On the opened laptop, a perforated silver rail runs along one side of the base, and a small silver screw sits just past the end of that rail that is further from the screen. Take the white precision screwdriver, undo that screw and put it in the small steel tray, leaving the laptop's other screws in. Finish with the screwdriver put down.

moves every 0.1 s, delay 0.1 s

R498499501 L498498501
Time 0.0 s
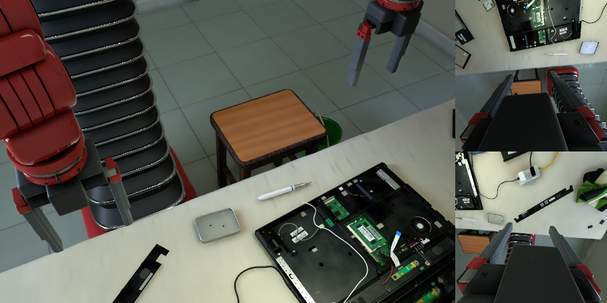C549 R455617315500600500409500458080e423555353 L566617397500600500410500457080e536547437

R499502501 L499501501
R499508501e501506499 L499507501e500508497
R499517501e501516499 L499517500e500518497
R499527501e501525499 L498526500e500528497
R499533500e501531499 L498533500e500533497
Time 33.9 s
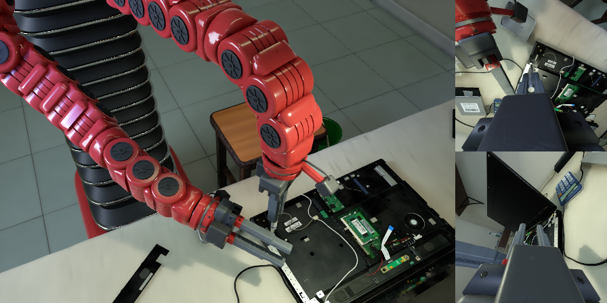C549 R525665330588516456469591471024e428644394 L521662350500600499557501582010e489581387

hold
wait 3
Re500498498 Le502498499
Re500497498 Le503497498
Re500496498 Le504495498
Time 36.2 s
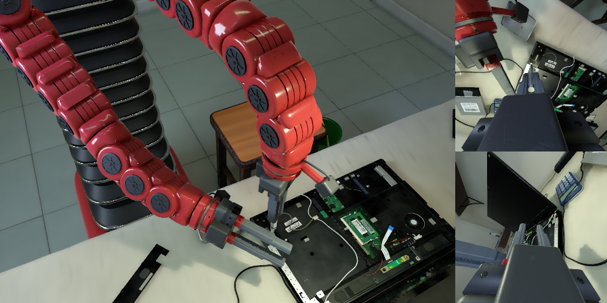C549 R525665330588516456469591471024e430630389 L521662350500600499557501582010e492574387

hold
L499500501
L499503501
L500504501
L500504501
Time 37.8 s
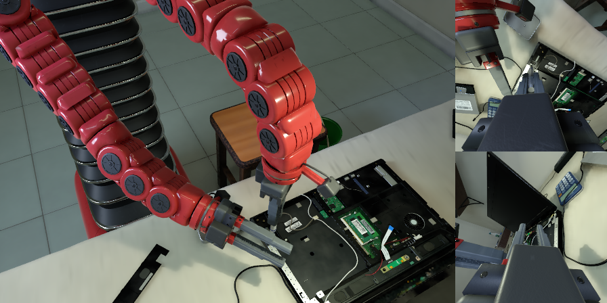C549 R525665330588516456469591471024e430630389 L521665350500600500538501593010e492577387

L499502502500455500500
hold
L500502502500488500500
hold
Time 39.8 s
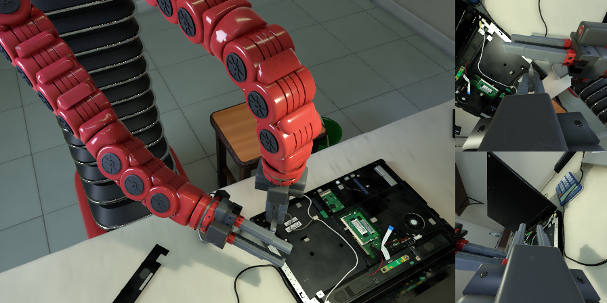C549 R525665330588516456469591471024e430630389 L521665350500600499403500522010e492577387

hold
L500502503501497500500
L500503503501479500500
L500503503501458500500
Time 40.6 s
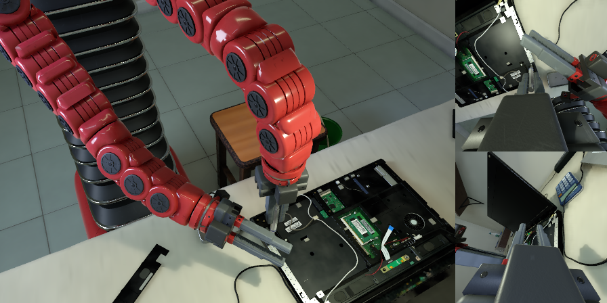C549 R525665330588516456469591471024e430630389 L521665350500600499407500463010e492577387

L500503503501427500500
L500502503500427501500
L500502503500427501500
L500502503501431501500
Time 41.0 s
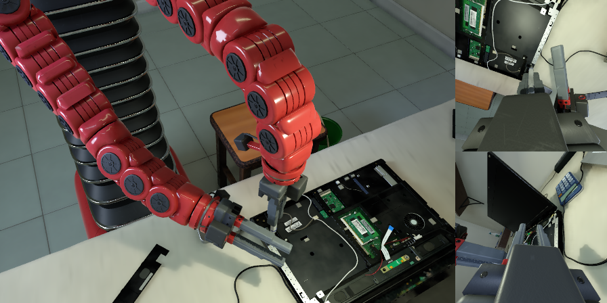C549 R525665331588516456469591471024e430630389 L521665350500600499459499409010e493577387

L499502503501448500500
hold
hold
hold
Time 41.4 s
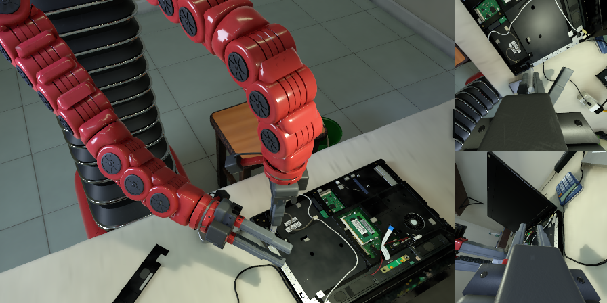C549 R525665330588516456469591471024e430630389 L521665350500600499511499401010e492577387

hold
hold
L500503503501496500500
R499498501 L500503503501479501500
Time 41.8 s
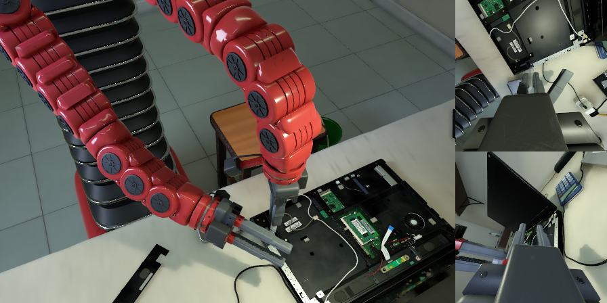C549 R525665330588516456469591471024e430630389 L521665350500600499514499401010e492577387

L500502503500458501500
L499503503500441501500
L499503502501432500500
L499502502501429500500
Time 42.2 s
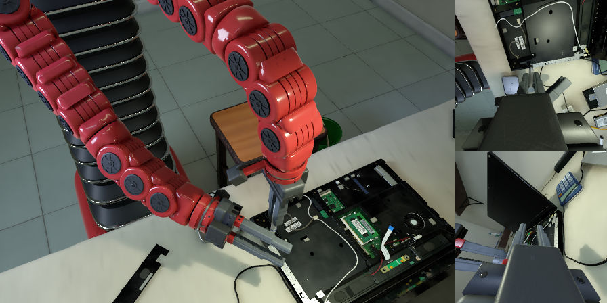C549 R525665330588516456469591471024e430630389 L521665350499600499560499420010e493576387

L499503502501427500500
L499503502500427500500
L500503502500427500500
L500502502500427500500
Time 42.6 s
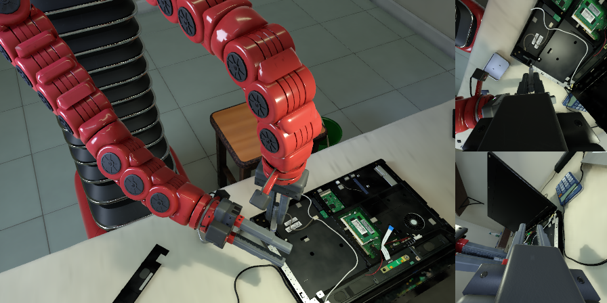C549 R525665331588516456469591471024e430630389 L521665350500600499597500475010e492577387

L500502502500430500500
L500502502500448500500
L500503502500469500500
hold
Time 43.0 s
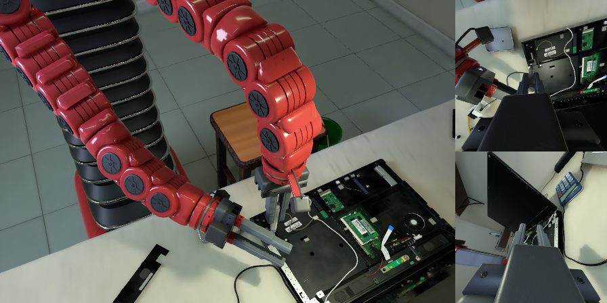C549 R525665330588516456469591471024e430630389 L521665350500600499591501542010e492576387

hold
hold
hold
L500499502
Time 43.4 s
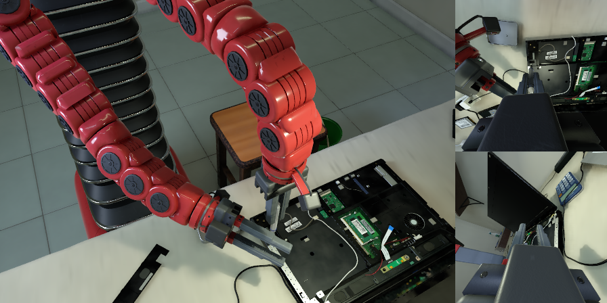C549 R525665330588516456469591471024e430630389 L521665350500600499588501548010e492577387

L500495502500504500500
L500495502500523499500
L499495501500546499500
L498496501500564499500
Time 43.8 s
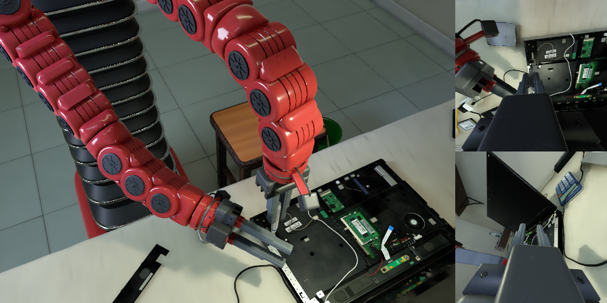C549 R525665330588516456469591471024e430630389 L521664350500600499595501532010e492575387

L498497502500573500500
L499498502500576500500
L499498501500577500500
L500497500500578499500
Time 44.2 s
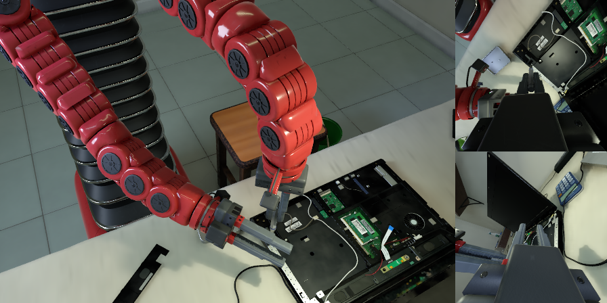C549 R525665330588516456469591471024e430630389 L521664351499600499590500456010e493573387

L500497500500578499500
L499498501500578500500
L499498502500578500500
L500498501500578500500
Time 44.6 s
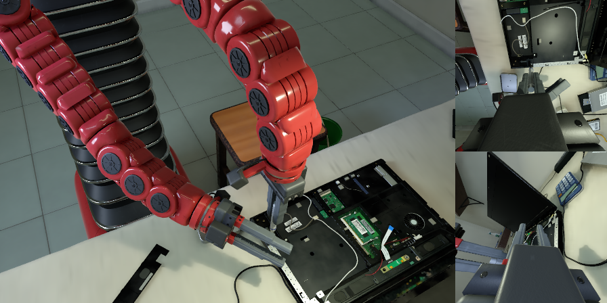C549 R525665330588516456469591471024e430630389 L521664350500600500528500404010e496569385

L500498501500578500500
L499498502500578500500
L500498501500578500500
L499498501500577500500
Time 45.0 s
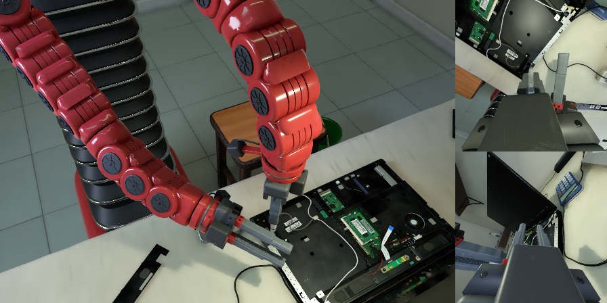C549 R525665330588516456469591471024e430630389 L521664350500600500448500415010e500565385

L499498501500577500500
L499499501500578500500
L500498500500578500500
L499498500500578500500
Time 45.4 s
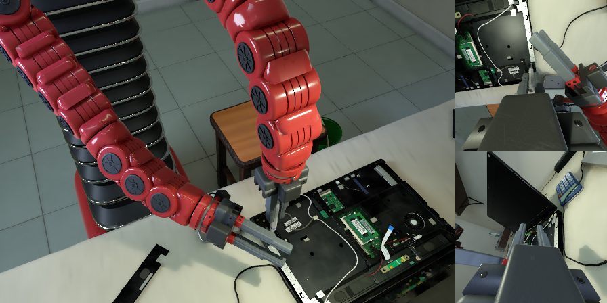C549 R525665330588516456469591471024e430630389 L521664350500600500402500480010e502564385

L499498500500578500500
L499498500500578500500
L499499500500578500500
L499499501500578500500
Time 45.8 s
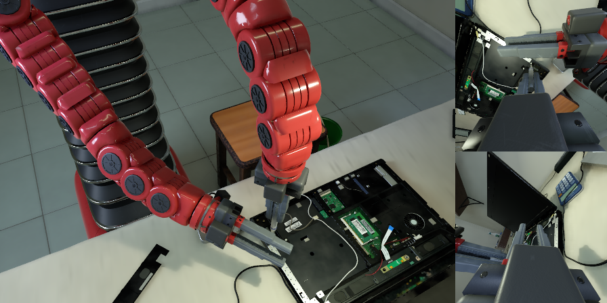C549 R525665330588516456469591471024e430630389 L521664350501600500419501559010e503564386

L498499501500578500500
L498499501500578501500
L498499501500578501500
L499499500499578501500
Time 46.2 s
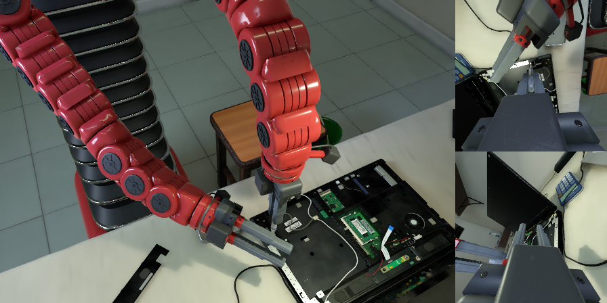C549 R525665330588516456469591471024e430630389 L521663350501600500489500599010e505567389

L498501501499574501500
L498500501499554500500
L498499500499532500500
hold
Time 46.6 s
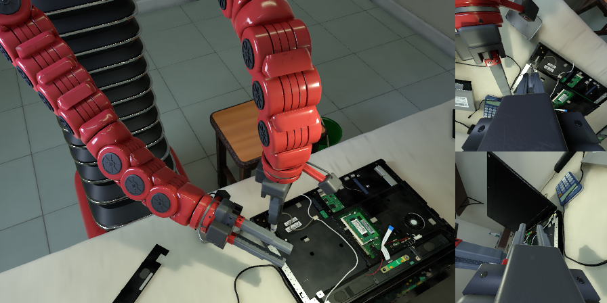C549 R525665330588516456469591471024e430630389 L521664350500600499551500586010e507571393

hold
hold
hold
L499499502500497500500
L499500502500478500500
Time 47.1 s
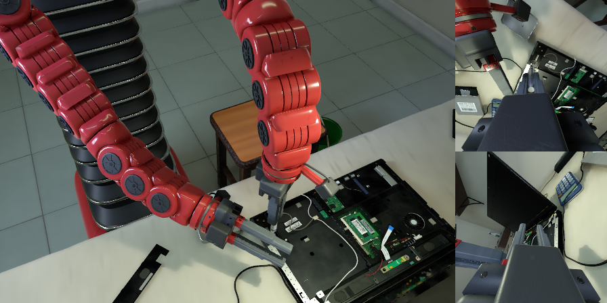C549 R525665330588516456469591471024e430630389 L521664350500600499555501584010e507572393

L499502501500457500500
L499503500500440500500
L499504500500431500500
L499505501500428500500
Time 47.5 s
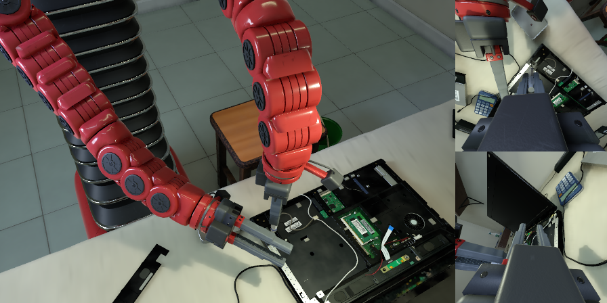C549 R525665331588516456469591471024e430630389 L521665350500600499515501599010e506570391

L499504501501427500500
L499503501501427501500
L499503501501430500500
L499503501500448500500
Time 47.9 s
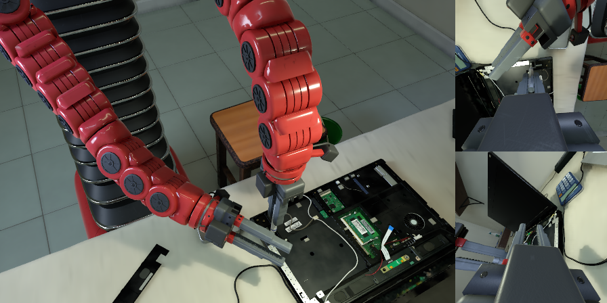C549 R525665331588516456469591471024e430630389 L521665350500600500442500581010e505567388

L499503501500469500500
hold
hold
L499503501500498499500
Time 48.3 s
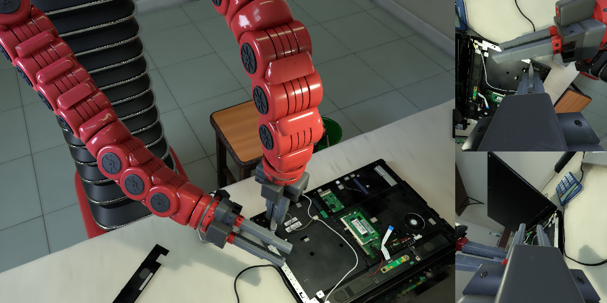C549 R525665331588516456469591471024e431630389 L521665350499600500417500556010e504566387

hold
hold
hold
L500503501500497500500
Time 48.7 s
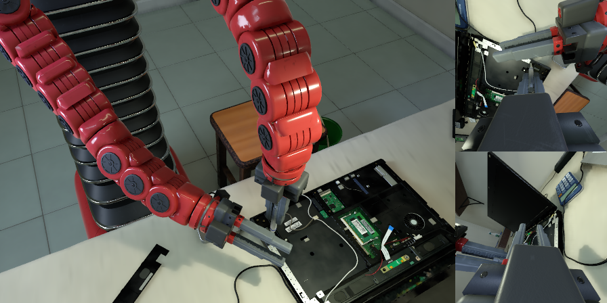C549 R525665330588516456469591471024e430630389 L521665350500600500416500555010e504566387

L500504501500482500500
L500503501500463500500
L499503501500448500500
L499504501500440500500
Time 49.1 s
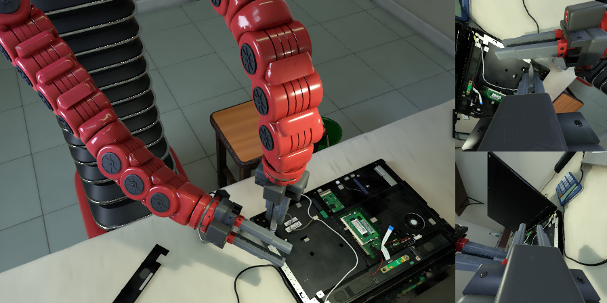C549 R525665331588516456469591471024e430630389 L521665350500600500407500536010e503566386

L499503501501437500500
L500503501501436500500
L500503502501435500500
L500504502500435499500
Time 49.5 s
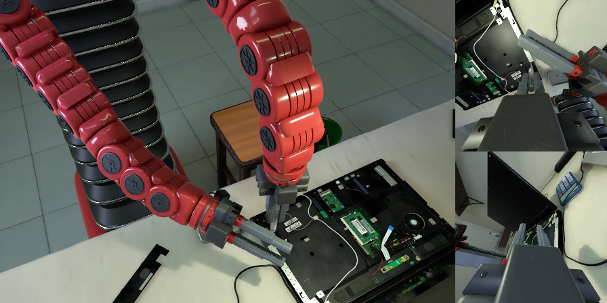C549 R525665331588516456469591471024e430630389 L521665350499600500404499471010e502566385

L500503502501435499500
L500503502501436499500
L500504502501436500500
L500503502501439500500
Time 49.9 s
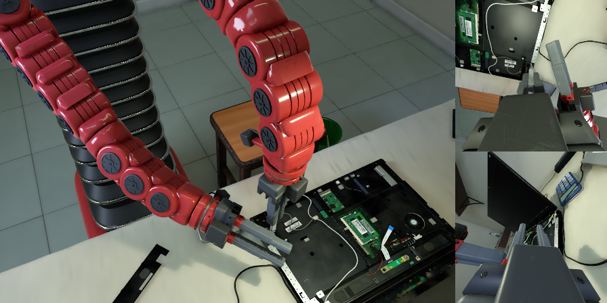C549 R525665330588516456469591471024e430630389 L521665350499600500444499417010e500567385

L500503502501454500500
hold
L500503502500488499500
hold
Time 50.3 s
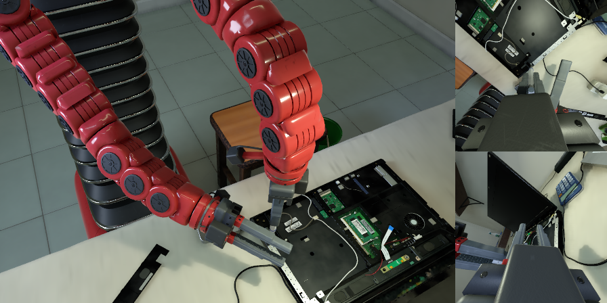C549 R525665331588516456469591471024e430630389 L521665350498600499488499401010e498569385

hold
hold
L500503502501497499500
L500503502501481500500
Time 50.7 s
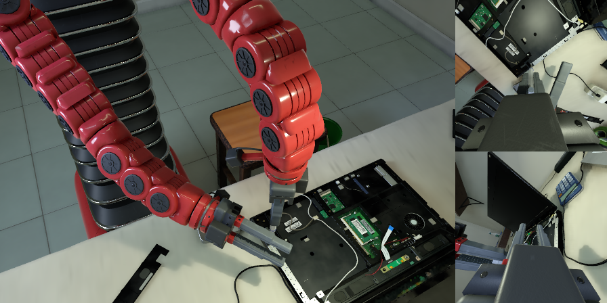C549 R525665330588516456469591471024e430630389 L521665350499600499491499400010e498569385

L500503502501462500500
L500503502501446500500
L500503502501438500500
L500503502501435499500
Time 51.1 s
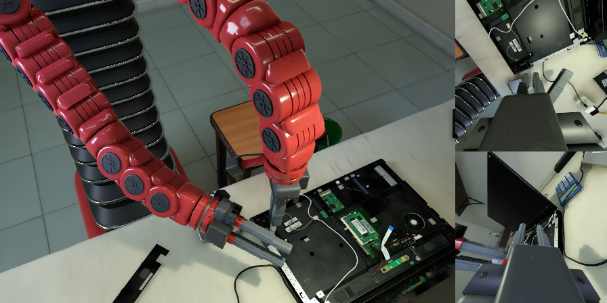C549 R525665330588516456469591471024e430630389 L521665350498600499536500407010e496572386

L501503502501434499500
L500503502501434499500
L501503502501434500500
L501503502501434500500
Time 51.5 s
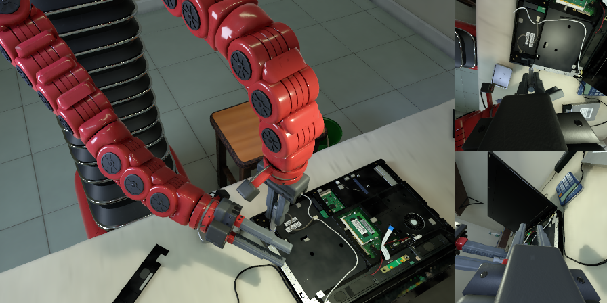C549 R525665330588516456469591471024e430630389 L521665350498600499588501452010e494576387

L500503502500433499500
L500503502500433499500
L500503502501437499500
L500503502500453500500
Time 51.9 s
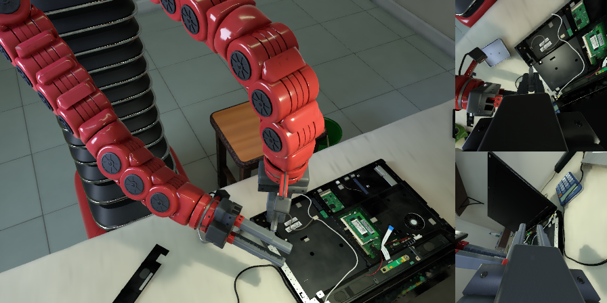C549 R525665331588516456469591471024e430630389 L521665350499600499599501511010e493576387

L500503502500472500500
hold
hold
hold
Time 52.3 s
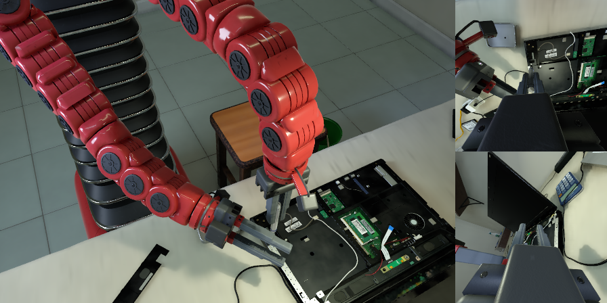C549 R525665331588516456469591471024e430630389 L521665350499600498591502542010e493576387

hold
L500500502
L500497502500504499500
L500496502500525499500
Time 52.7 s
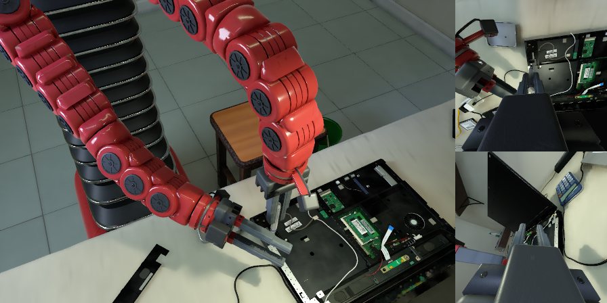C549 R525665330588516456469591471024e430630389 L521665350499600498590502543010e493576387

L500496502500549499500
L499496502500568499500
L499497502500578499500
L499498501500581499500
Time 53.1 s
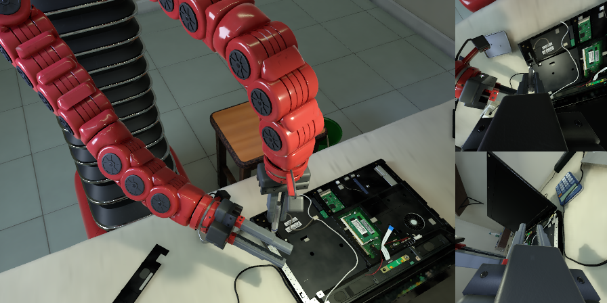C549 R525665330588516456469591471024e430630389 L521664350499600499600501496010e493574387

L499498500500582499500
L500498500499583499500
L499498501500583500500
L499498502500583500500
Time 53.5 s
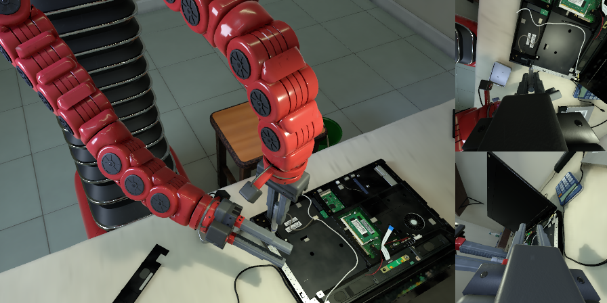C549 R525665330588516456469591471024e430630389 L521664350500600499561499421010e495570386

L500497502500583500500
L500497501499583500500
L499498502500583500500
L499499501500583500500
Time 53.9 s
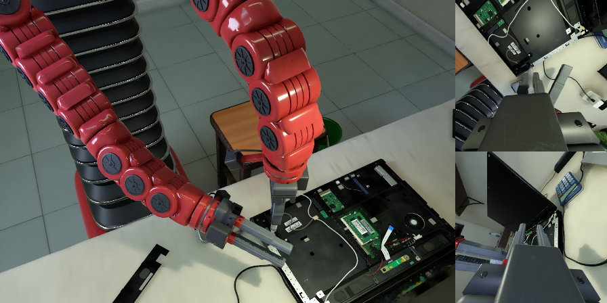C549 R525665330588516456469591471024e430630389 L521664350500600499478499403010e499565385

L499498501500583500500
L499498502500583500500
L499498502499582500500
L499498501499582500500
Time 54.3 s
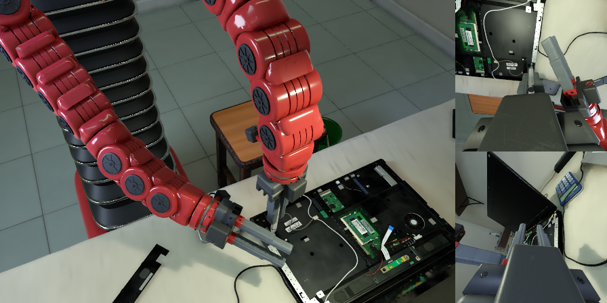C549 R525665330588516456469591471024e430630389 L521664350500600500411500455010e502564385

L500498500499583500500
L499499500499583499500
L499499500499583499500
L499499501499583500500
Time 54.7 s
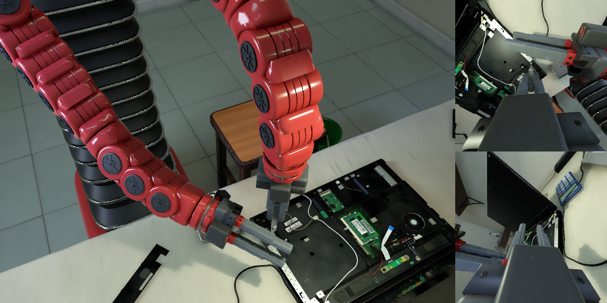C549 R525665330588516456469591471024e430630389 L521664350500600500408500540010e504564386

L499498501499583500500
L499499501499583500500
L498499501500583500500
L498500501500583500500
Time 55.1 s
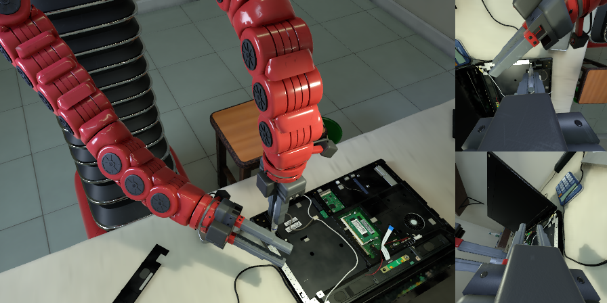C549 R525665330588516456469591471024e430630389 L521664351500600499473501596010e506567390

L498500500499579500500
L498500501499558500500
L499499501499534500500
L498499501499515500500
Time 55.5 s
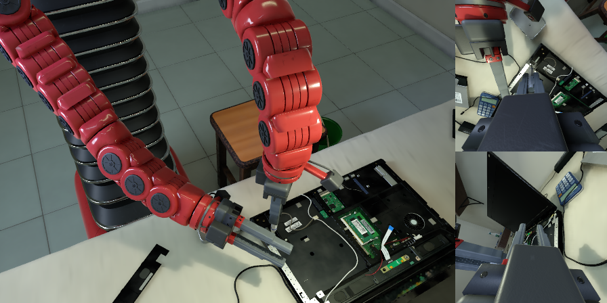C549 R525665330588516456469591471024e430630389 L521664350500600499547501588010e507572393

hold
hold
hold
L499499501500496500500
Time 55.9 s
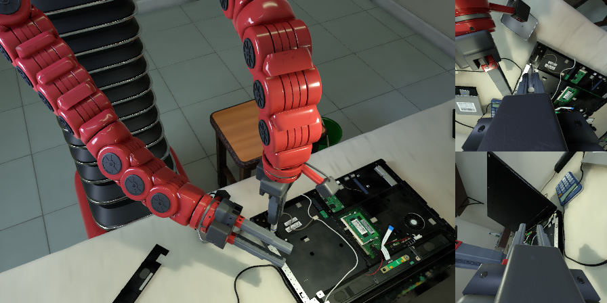C549 R525665330588516456469591471024e430630389 L521664350500600499554501584010e507572394

L499500500500478500500
L499502500500457500500
L499503500501440501500
L499505500501432501500
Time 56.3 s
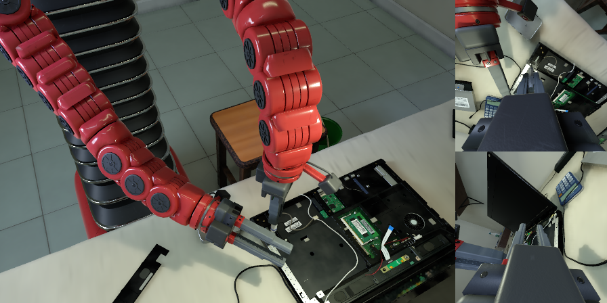C549 R525665331588516456469591471024e430630389 L521665351500600499532501595010e507571392

L499505500501428501500
L499504501501427500500
L499504501500426500500
L500503501501430500500
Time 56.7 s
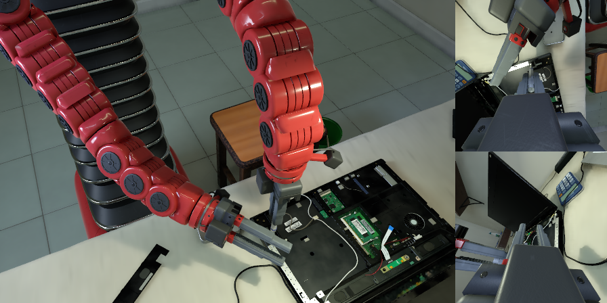C549 R525664331588516456469591471024e431630389 L521665350499600499459501591010e506568389

L499503501501448500500
L499503501501469499500
L500503501500486499500
hold
